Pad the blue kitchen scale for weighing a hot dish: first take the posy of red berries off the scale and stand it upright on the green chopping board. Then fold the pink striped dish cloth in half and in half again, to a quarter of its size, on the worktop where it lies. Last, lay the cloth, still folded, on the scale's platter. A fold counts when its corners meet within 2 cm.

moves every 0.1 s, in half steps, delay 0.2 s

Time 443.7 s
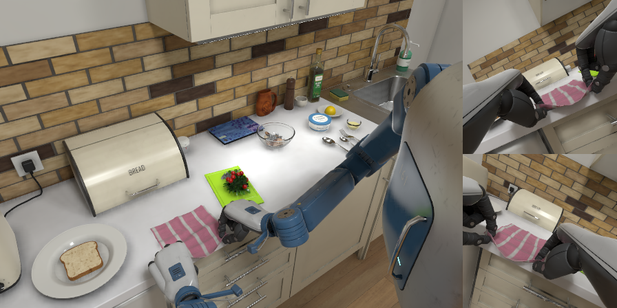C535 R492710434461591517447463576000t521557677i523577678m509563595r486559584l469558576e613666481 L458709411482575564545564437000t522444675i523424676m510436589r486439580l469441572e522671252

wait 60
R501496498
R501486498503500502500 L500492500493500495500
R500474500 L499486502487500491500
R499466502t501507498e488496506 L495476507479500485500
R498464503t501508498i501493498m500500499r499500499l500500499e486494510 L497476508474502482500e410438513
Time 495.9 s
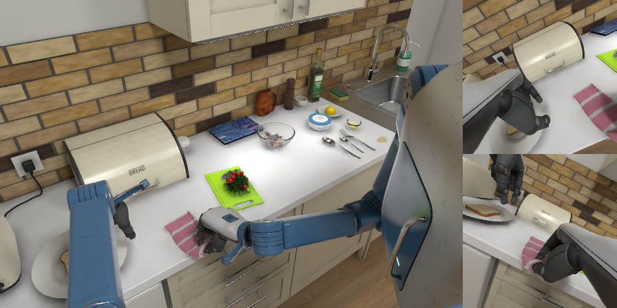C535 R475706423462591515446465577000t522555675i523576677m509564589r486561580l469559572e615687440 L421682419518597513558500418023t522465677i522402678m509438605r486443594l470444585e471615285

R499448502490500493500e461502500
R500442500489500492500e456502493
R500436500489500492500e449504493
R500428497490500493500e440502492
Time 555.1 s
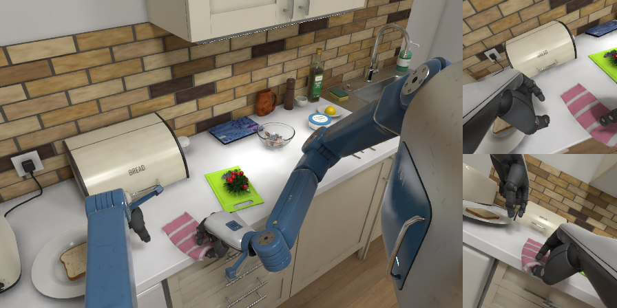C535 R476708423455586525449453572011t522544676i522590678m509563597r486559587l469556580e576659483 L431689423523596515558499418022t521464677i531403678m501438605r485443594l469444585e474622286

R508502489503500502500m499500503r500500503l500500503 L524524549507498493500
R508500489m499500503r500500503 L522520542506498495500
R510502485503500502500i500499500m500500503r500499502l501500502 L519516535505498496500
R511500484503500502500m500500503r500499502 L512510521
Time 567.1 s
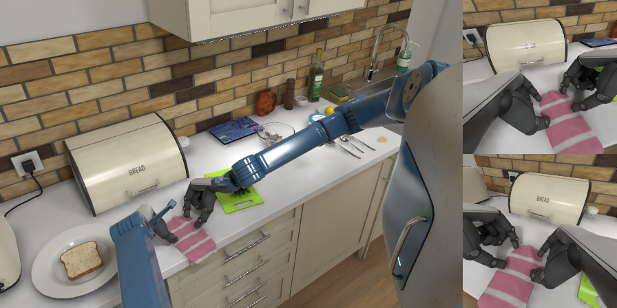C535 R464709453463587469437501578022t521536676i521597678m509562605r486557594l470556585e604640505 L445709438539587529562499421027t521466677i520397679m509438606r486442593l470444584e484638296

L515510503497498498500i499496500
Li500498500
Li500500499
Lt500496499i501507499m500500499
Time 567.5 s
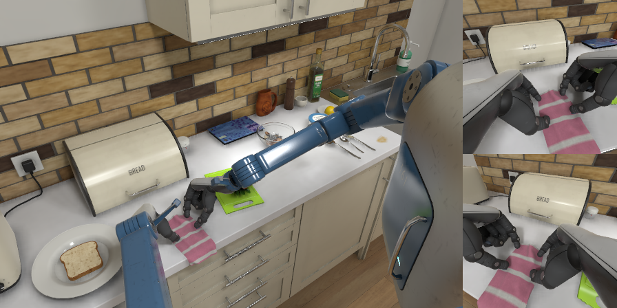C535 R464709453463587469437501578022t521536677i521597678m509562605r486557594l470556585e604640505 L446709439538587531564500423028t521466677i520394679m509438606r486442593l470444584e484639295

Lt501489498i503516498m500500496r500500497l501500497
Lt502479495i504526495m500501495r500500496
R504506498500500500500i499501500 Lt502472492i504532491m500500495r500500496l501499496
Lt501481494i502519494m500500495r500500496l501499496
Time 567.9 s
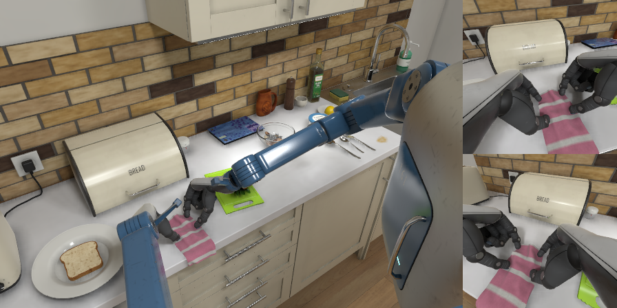C535 R464709453463587469437501578022t521535677i521597678m509562605r486557594l470556585e604640505 L447709439538587531564499423021t522461676i522400678m509438604r486442593l470444584e484639295

L503498500t499496500i500503500m500500495r500500496
Lt499503502i499497502m500500496r500499496l500499497
Rt497500500 Lt498509503i498492503m500500496r500499496l500499497
Lt498509503i498492503m500500496r499499496l500499497
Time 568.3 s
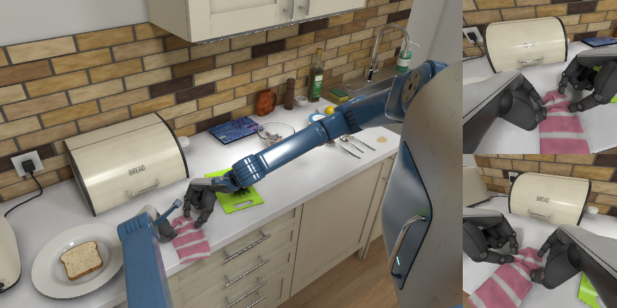C535 R464709453463587468437501578022t521535677i521597678m509562605r486557594l470556585e604640505 L447710439539587530564498423000t524443672i524422673m509439597r486443587l470443578e484639296

Lm500499497r499499497l500499498
Lm500499501r499499500l500500501
Lt499502501i499498501m500499503r500499502
L502504497r500500503l501501502
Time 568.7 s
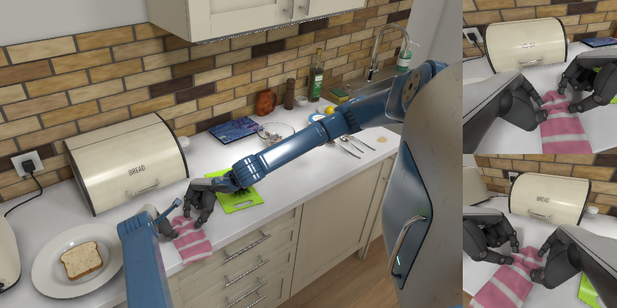C535 R464709453463587468437501578022t521536676i521597678m509562605r486557594l470556585e604640505 L447709439539587530564498423002t523450675i523416676m509438592r486441582l469442575e484639296

Lt499503501i499497501m499500503r500500503l501501502
L502504497m499501504r500501503l501501503
L502502497m500501504r500501503l501501503
Lm500500504r500501503
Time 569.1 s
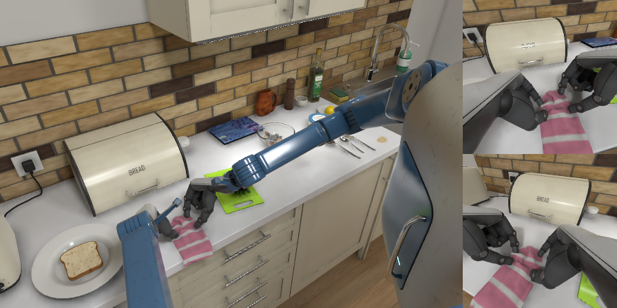C535 R464709453463587468437501578022t521536676i521597678m509562605r486557594l470556585e604640505 L447709439539587530564498423003t523451675i522415677m509438595r486441585l469443577e484639296

Lt499503501l500501502
Li500497501m500500503r500500502
Lr500500502l500500502
Li499497501m500500502
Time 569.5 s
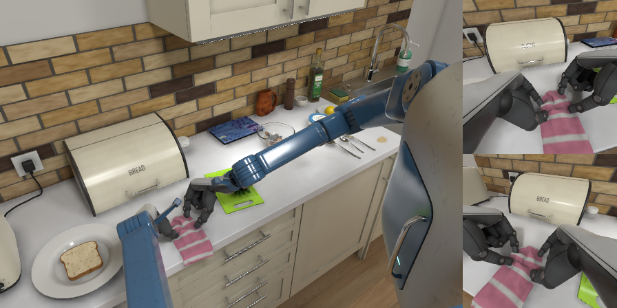C535 R464709453463587468437501578022t521536677i521597678m509562605r486557594l470556585e604640505 L447709439539587530564498423004t523452676i522414677m509438600r486443589l470444581e484639296

Ll501500501
Ri500500501 Lr500500501
hold
Lm500500501
L502504497t499503501i500497501
Ri499501500 L502506497t499508501i499492501m499499502r500500501l500500501
Lt499514501i499487501r500500502l500500502
Lt499514500i499486500m500500502
Lt498512500i499487501
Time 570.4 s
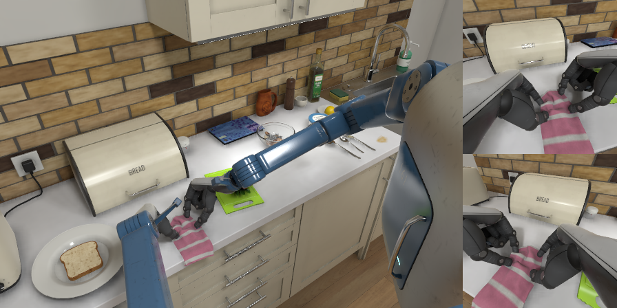C535 R464709453462587469437501578022t521536677i522597679m509562605r486557594l470556585e604640505 L447709439539587530564498423007t523454676i523413677m509438604r486443592l470444583e484639296

Rt498500501 Lt498509500i499489501
Lt498507500i498490501
Ri499501499 Lt498505500i498491501
Rt498499500 Lt498503500
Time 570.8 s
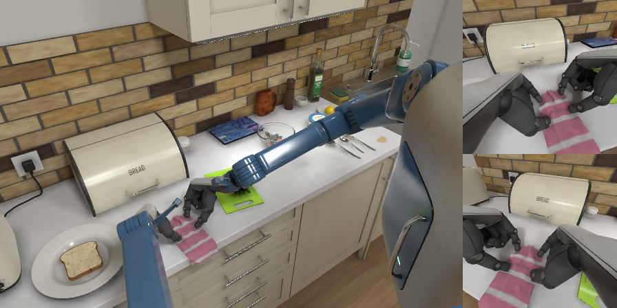C535 R464709453463587468437501578022t521536677i521597678m509562605r486557594l470556585e604640505 L447709439539587530564498423027t522468676i522402677m509438606r486442593l470444585e484639296

Lt500494500i500501500m500500499
L501500496t501485498i501510498m500500496r500500497l501500497
Ri500500501 L501490496t501475495i502520495m500501495r500500496e494488505
L499476494t501477495i502522495m500500495r500500496l501499496
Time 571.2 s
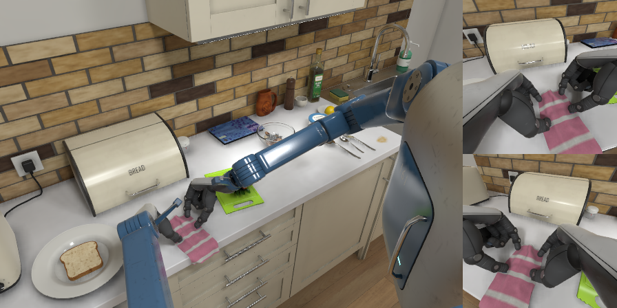C535 R465709453463587468437502578021t521537677i521597678m509562606r486557594l470556585e604640505 L447709439539587530564499423031t522471676i522400677m509438605r486442593l470444585e484639296

Rt498499500 L493458493t500491498i500509499m500500495r500500496l501499496
Rt498499499 L486456488t498520505i497481505m500500503r500500503l500500503
Ri500502500 L482458485t498523505m499498505r500500503l500502504
L486474485m499498505
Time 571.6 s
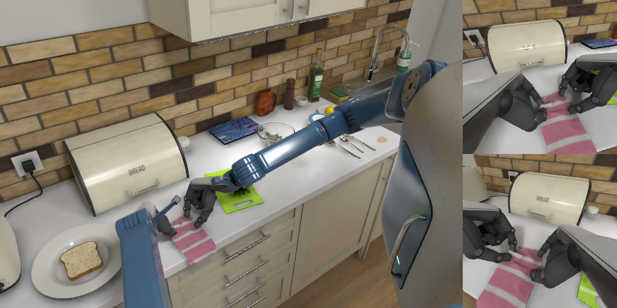C535 R464709453463587468437502578022t521536677i521596678m509562605r486557594l470556585e604640505 L447706438539587530564498423000t523445672i524421673m509439598r486443588l470443580e482636294

Li500496500m500500503r500500502l500500502
L501494498
R502506497t499499500i499500500
Rt500504499i500495499m500500498r500500498l500500498
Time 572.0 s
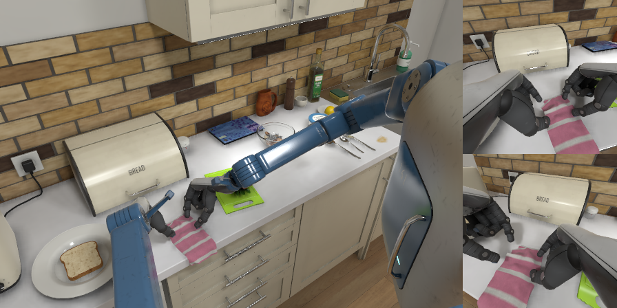C535 R464709453463587469437501578022t521535676i522597678m509562605r486557594l470556585e604640505 L444700436539587530564498423028t521468677i521400678m509437604r486443592l470445584e481634292

Rt501509498i501490498m500499495r500500496l501500496 L501498498500502500500t501496500i500501500
Rt501512498i501488497r500500496 L500498500496508502500t501493500i500504500
Rm500500495r500500496l501501496 L500500503492516504500t500494500
Rt499503500i500499500m500500495r500500496l501501496 L500500507488524506500t500495500i500504500
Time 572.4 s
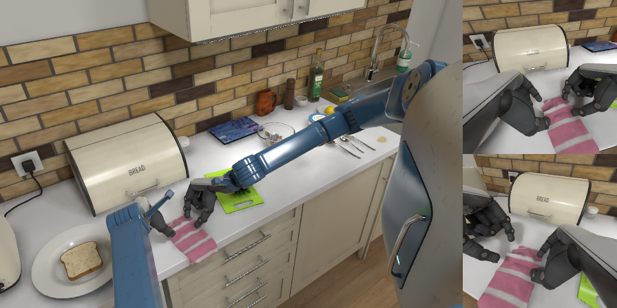C535 R464710453463587468437501578017t522539675i522592677m509561603r486557592l470556583e604640505 L444700436539587529563498423027t521467677i522399678m509438605r486443593l470445585e481634292

Rt498499501i499503501m500500496r500501496 L499502509487530505500t500496500i500504500
Rt498497501i499504502m500500496r500501496l500501497 L500500510485534507500t500496500i500504500
Rm500501497 L500500510484536508500t500496500i500504500e500466583
Rt498497501m500501499r499502499 L503500510484536508500t500496500i500504500e500456588
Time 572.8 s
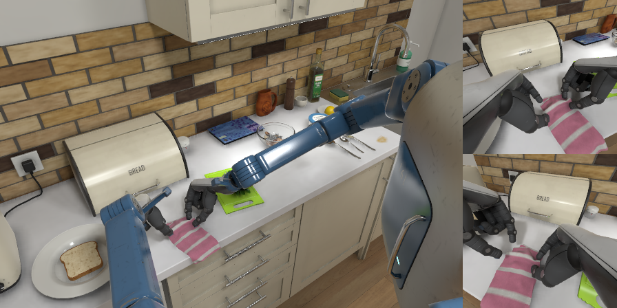C535 R465710453463587468437502578006t523546675i523586676m509561597r486557586l470557578e604640505 L443701437540590517551494414017t522460677i522404678m509438605r486443593l470445585e480630301

Rt498497501m500501502r499501501l500499501 L500500510484536508500t500496500i500504500e505448594
Ri499504501m500500504r500500503l500499503 L499500509486534510500t500496500i500504500e511454598
Rm500500505r500500504l501499504 L500500510486534510500t500496500i500504500
Rt498497501r500500503 L501500508484534508500t500496500i500505500
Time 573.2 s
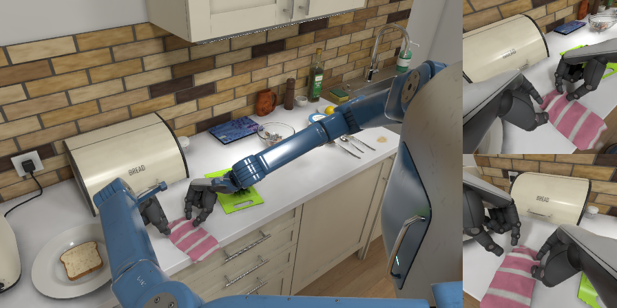C535 R464710453463587468437501578008t523544675i523587677m509562595r486558584l470557576e604640505 L443702439537593498528486405010t522455677i522409678m509438605r486443593l470445585e480622316

Ri499503501m499500503r500500503l501499502 L503502510484536508500t499496500i500505500
Rm499500503l500500502 L504502508484534508500t499496500i500505500
Rl500500502 L505500506487526508500t499496500i500505500
Rm500500502r500500501 Lt500495500i500505500
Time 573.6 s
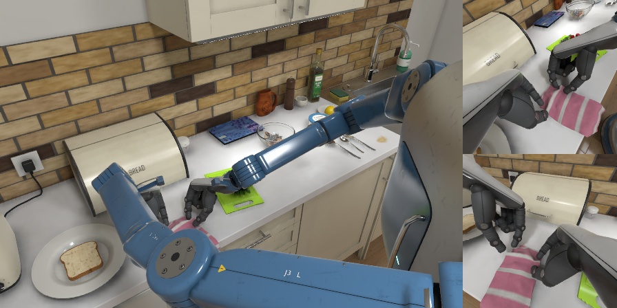C535 R464710453463587468437501578009t523544675i522588677m509562600r486558589l470556580e604640505 L442703440530593480506478403002t522450677i522415678m509438605r486443593l470445585e485615336

Rr500499501 L506496495498504503500t500495500i500505500
Lt501495500i501506500
R501504496m500500501r500500501 Lt500496500i501506500
R502504497 L510494492499500502500t500494498i501507498m500500499l500500499
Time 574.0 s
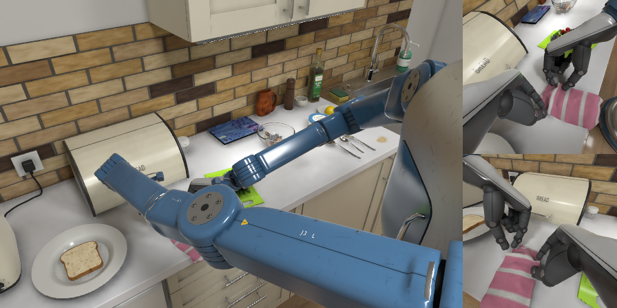C535 R464710453463587468437501578009t523544676i522588677m509561602r486558591l470556582e604640505 L441703441525593472495472404000t521444677i523421679m509438605r486443593l470445585e494610352

Rt499497501l501500501 L509494494t501485495i502515495m500500496r500500496l501500496
Lt501493498i501506498m500500495l501499496
Lt501495499i501505499m500500495r500500496l501499496
Lt501496499i501504499m500500495r499500496l500499497
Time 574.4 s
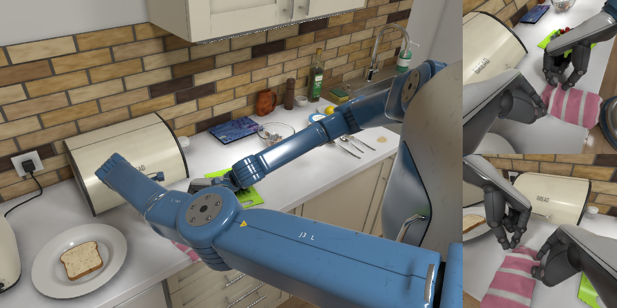C535 R464710453463587468437501578009t522544676i522588677m509561603r486558592l470556583e604640505 L441703441524593472495472404000t521441677i523425679m509438603r486443592l470445583e494610352

Lt500497499i500503499m500500497r499499497
Lt500499499i500501499m500500502r500499501l500500501
Lm500500505r500500504l501501503
Lt500498499i500498500m500500506r500500505l501501504
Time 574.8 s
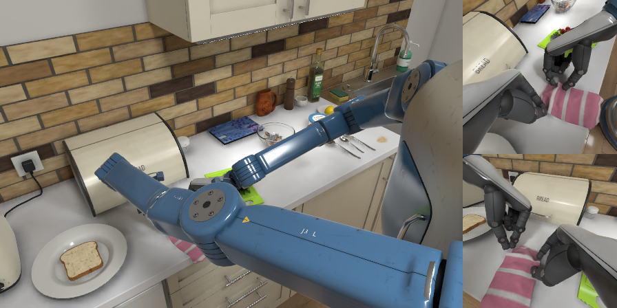C535 R464709453463587468437501578009t523544676i522588677m509561603r486558592l470556583e604640505 L441703441524593472495472404000t521443677i524426679m509438597r486443587l470443579e495610353

Lt500497499l500501503
Lt500496499m500500503r500500502l500500502
hold
Lr500500501
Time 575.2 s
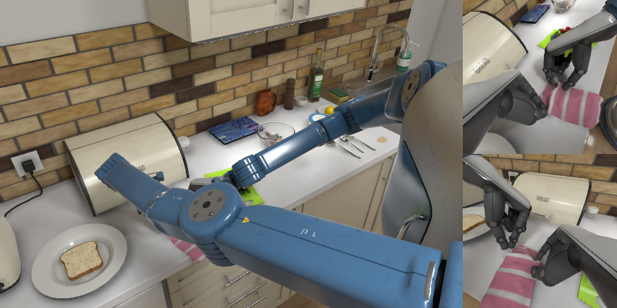C535 R464709453463587468437501578009t523544676i522588677m509561603r486558592l470556583e604640505 L441703441524593472495472404000t521445677i524428678m509438603r486442592l470444583e495610353

hold
Lt500497499
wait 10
Li500496501
hold
hold
Lt500497498i500497500
hold
Lt500496499i500498500m500500499
Lt500494499i500499500m500500498r500500498l501500498
Lm500500496r500500496l501500497
Lt500496498i499497500r500500497
Li500496501m500500499r500500499l500500499
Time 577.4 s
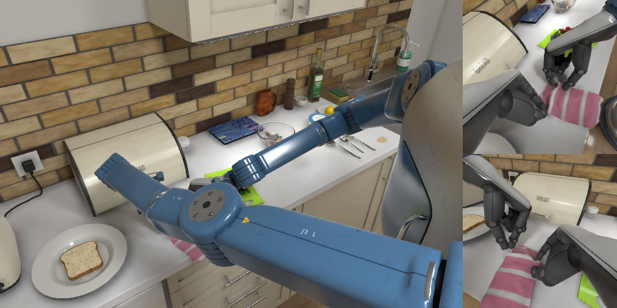C535 R464709453463587468437501578009t523544676i522588677m509561603r486558592l470556583e604640505 L441703441524593472495472404000t521445677i525428678m509438603r486442592l470444583e495610353

Li500497500m500500501r500500501l500500501
Lt500495499i500498500m499500500r499500500l500499500
Lt500495499m500500498r500499498l500499499
Rt498496501i499503501m500501501 Li500498500m500500497r500499497l500499497
Rt498493501i499507501m500501502r500500501l500499501 Lt500496498i500497500l501500498
Rt498490501i499510501r500499502 Ll501500500
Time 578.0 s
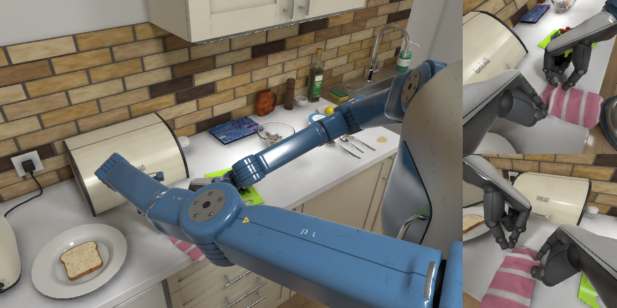C535 R464709453463587468437501578009t523544676i522588677m509561603r486558592l470556583e604640505 L441703441524593472495472404000t521446677i525429678m509438600r486442589l469443581e495610353

Ri499510501m500500502l500500501
Rt498491500i499510500 Lt500495499i500497500m500500499l501500500
Rt498492500i499509500 Li500497500r500500499l500500499
Rt498493500i499508501 Lm500500499
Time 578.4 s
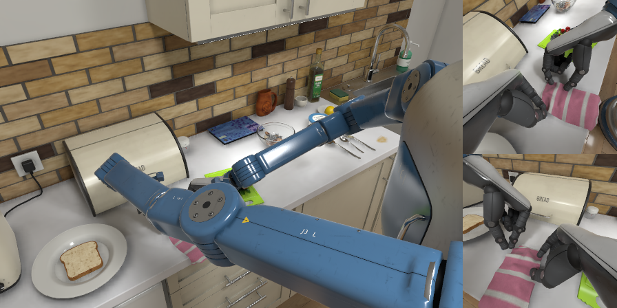C535 R464709453463587468437501578019t523538676i522595678m509562605r486557594l470555584e604640505 L441703441524593472495472404000t521446676i525429678m509438599r486442588l470443580e495610353

Lt500495498l500500499
Rt499500501i500504501 Li500497500
Rt500509499i501495499m500500497r500501498l500500498 Li500497500
Rt500516497i501488497m500499495r500500496l501500496 Li500496500
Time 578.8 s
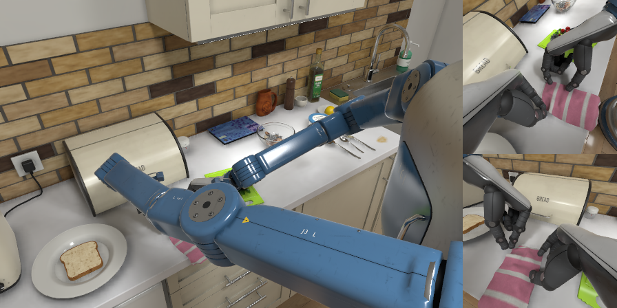C535 R464709453463587468437501578027t522532676i522599678m509562606r486557594l470556584e604640505 L441703441524593472495472404000t521446676i525429678m509438598r486442587l469443578e495610353

Rt500519496i501484497r500500496l501501496 L509496491t500496498i500496500m500500499
Rt499511498i500492499m500500495r500500496l501501496
Rt499501501i500500501m500500495r500500496l501501497 Lt500496499r500499499
Rm500500496r500500496l500501497
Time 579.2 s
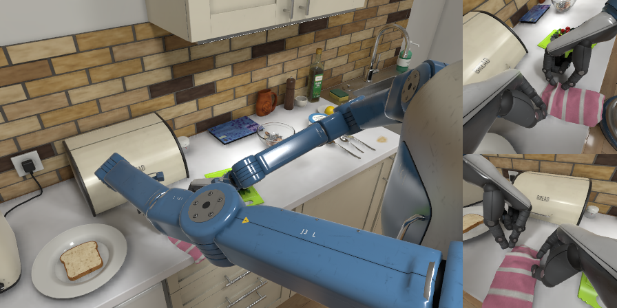C535 R464710453463587468437502578003t523549673i523586675m509561601r486557590l470556580e604640505 L441703441524593472495472404000t521446676i525429678m509438597r486442587l469443578e495610353

Rt499496502i499504502m500500496r499501496l500501497
Rt498496502m500501496r499501497l500501497
Rt498496501i498504501m500501498r499502498l500500499
R502496497t498497501i499503501m500501502r500501501l500499501
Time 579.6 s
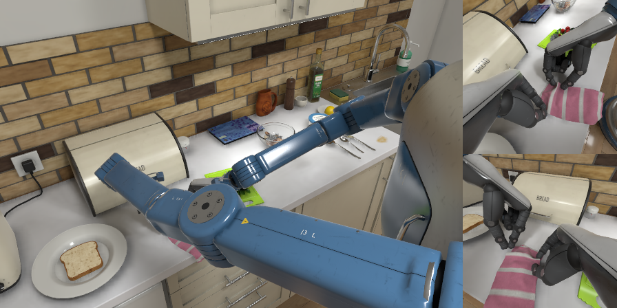C535 R464710453463587468437501578004t523549675i523587676m509562594r486557584l470558576e604640505 L441703441524593472495472404000t521446676i526429678m509438597r486441586l469443578e494610353

R502488497m500500504r500501503l501499503
R501474498t499497501i499503501m499500505r500500504l501499504
R501458498m499500504r500499504
R502458497t500494501i500502501m499500508r500499507l500499506e489480512
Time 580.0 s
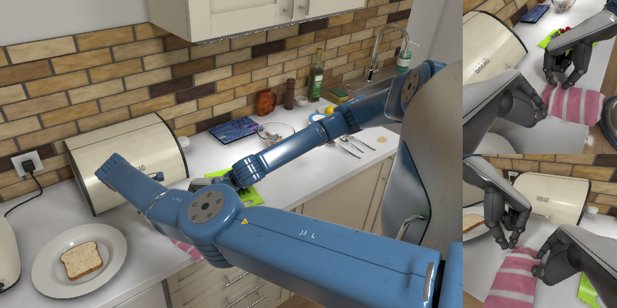C535 R465709453463587469437501578009t522546676i522590677m510562596r486559586l470557578e604640505 L441704441524593472495472404000t521446676i526429678m509438597r486441586l469443578e494610353

R502466497t500491500i500505500m500500507r500498505
R501480498t500489500i500507500m500500504r500500503l500500503 Li500496500
Rt500493500m500500502r500500501l501500501 Lt500496498i500496500
Ri499503500 Li500495500
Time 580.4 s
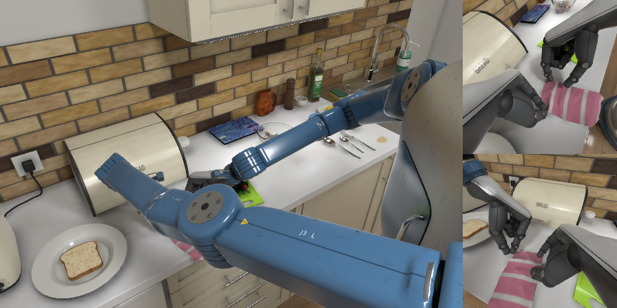C535 R465702453463587469437501578019t521539676i522595678m509562604r486557593l469556584e603637507 L441703441524593472495472404000t521446676i526429678m509438597r486441586l469443578e494610352

R502498497
hold
Lt500497499
Rt500503500i500498500
R498498499498500499500t500505500i500495500 L509494491503494500500
R497500500497502498500t500505500 L508494489504488498500
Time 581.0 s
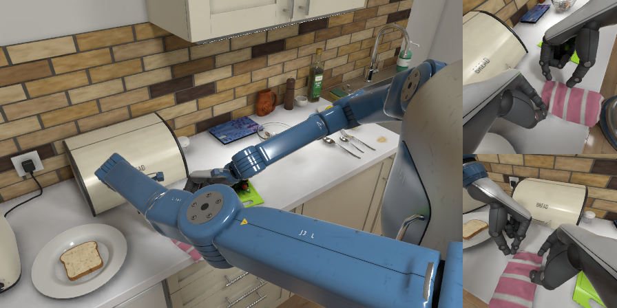C535 R465701453463587469437501578026t521533676i521599678m509562606r486557594l470556584e603636507 L441703441524593472495472404000t521446675i526429678m509438597r486441586l469443578e494610352

R496500502497502498500t500504500i500495500 L505496486505482496500
R497500500497502498500t500504500i500495500 L504496488506478495500i499496500
R499500502497502498500i500495500 L504496491507476493500i499496500
R499500502495502497500t500504500i500495500 L505496493507474493500
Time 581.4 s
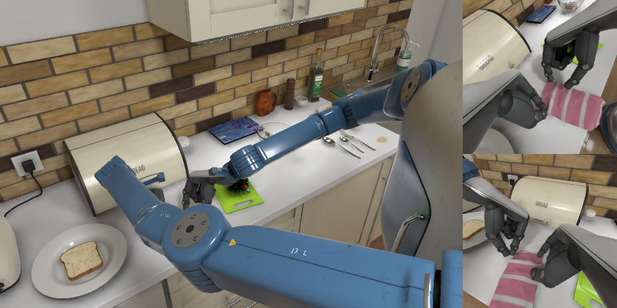C535 R464702453464587467438504578017t522539676i522594678m509562606r486557594l470556584e603636507 L442703441528593476503474403000t521446675i526429678m509438597r486441586l469443578e489613343

R498500503495502497500t500504500i500495500 L505498493507472493500i500495500
R495500504495502497500t500504500i500494500 L502498494507472493500i500495500e486512464
R496500502496502495500t499504500i500494500 L500498493507474493500i500495500
R496500502496504495500t500504500i501494500 L500496493507474493500i500495500
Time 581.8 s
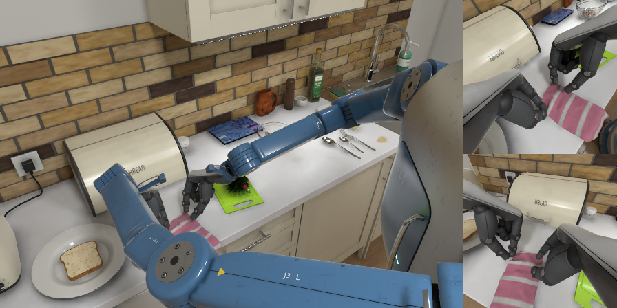C535 R463702454465587465439508579009t522544676i522587678m509562606r486557594l470556584e602636507 L442703441535593485520477405000t521446675i525429678m509438597r486441586l469443578e484617332

R498500503495504497500t500504500i501494500 L503498492506474495500i500495500
R498500503495502497500t500504500i501494500 L503498492506474495500i500495500
R498500503497502498500t500504500i501494500 L505498493507474493500i500495500
R498500503497502498500t500504500i501495500 L503498492507474493500
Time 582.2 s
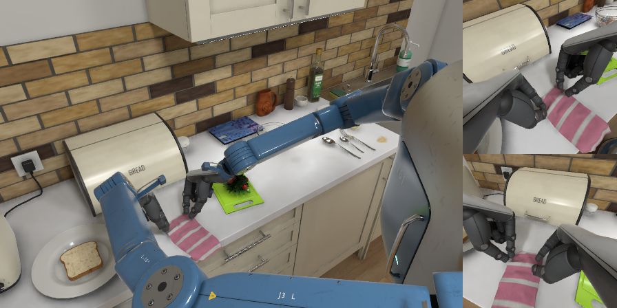C535 R462703455467587462441513580000t522549677i523580679m509562606r486557594l470556584e600636507 L442703441541591496536480409000t521446675i526429678m509438597r486441586l469443578e480620322

R499500502497502498500t500504500 L502498494506476495500t500496499i499496500
R499498502497502498500t500504500i500498499 L502498494505478496500i499496500
R499500502t500504500 L503498495505482496500
R499500502498502499500t500505500 L503500495504488498500i500495500
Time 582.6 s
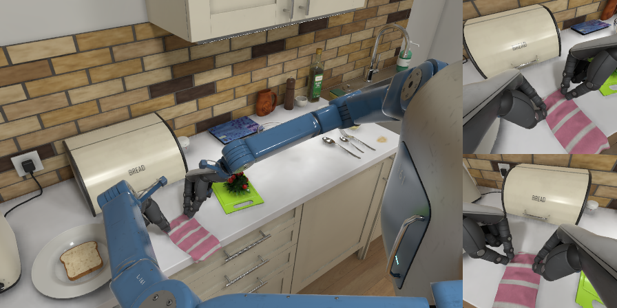C535 R461704456468586460443516580000t522554677i524574679m509562606r486557594l470556584e600636507 L442703441544590507550482416000t521446675i525429678m509438597r486441586l469443578e479622313

Rt500503499i500495499m500500499 L502498497502494497500i500495500
Rt500503498i501493498m500499495r500500496l500500496 Li500495500
Ri501494498 Li500495500
Rt500504499m500500495r500500496l501500496 Li500496500
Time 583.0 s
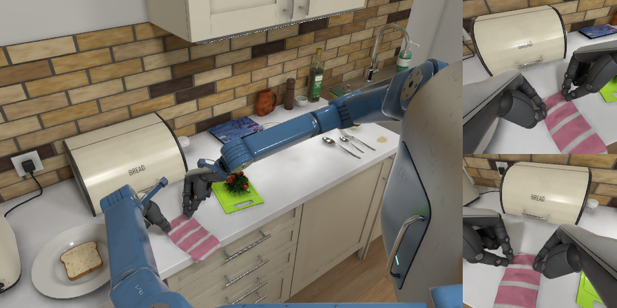C535 R461704456469586460444517581000t521556677i523574679m509562605r486557593l470556584e599636507 L443704441545588513556483419000t521446675i525429678m509438597r486441586l469443578e478624309

Rm500501497r500501497l500501497 Lt500497499i500496500
R501502498m500501497r500501497l500501498 L500500497i500496500
R503510500r499502498 L496506499i500495500
R504516501i500496499 L492510501i499495500
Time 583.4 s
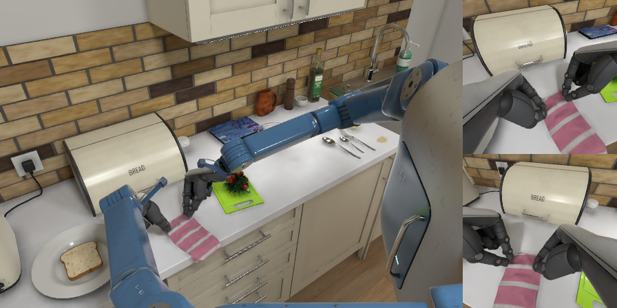C535 R461704456469586460443517581000t521556677i524573678m509562599r486557588l470557579e599636507 L443704441545588513556483419000t521446675i526429678m509438597r486441586l469443578e478624309

R503518502t500503499m500500499 L492512504i499495500
R502516501i501496499 L493510503
R501516498i501495499 L497512500
R502510497500500500500t502515495i503484494 L498512496500498503500t500494499i500497500
